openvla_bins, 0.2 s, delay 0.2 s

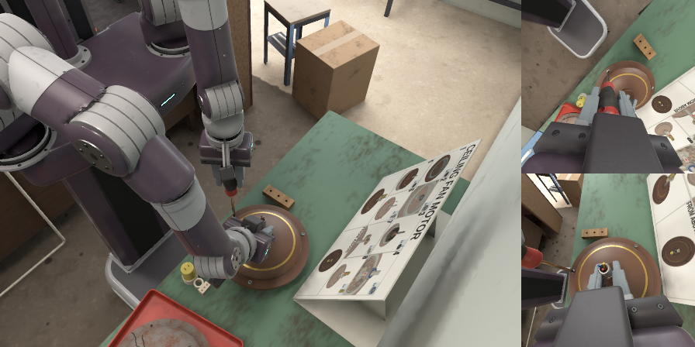R 5 123 861, 34 -7 94, 87 39 -29, 18. L -64 10 828, 1 60 80, 100 7 -6, 33. Base. Camera 865, 0 -60 -80

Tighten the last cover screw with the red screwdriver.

128 128 128 128 128 128 0 128 128 128 128 163 175 63 128 128 128
